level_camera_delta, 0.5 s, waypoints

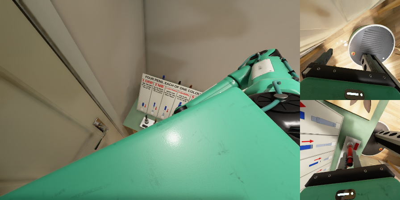R 159 747 228, 0 100 0, 13 0 -99, 17. L -295 969 -122, 0 100 0, 90 0 43, 110. Base. Head -26 60. Camera 1675, 0 87 50, 100 0 0

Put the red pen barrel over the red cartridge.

R501498499500499500483 L500499499500500500500 B500500500
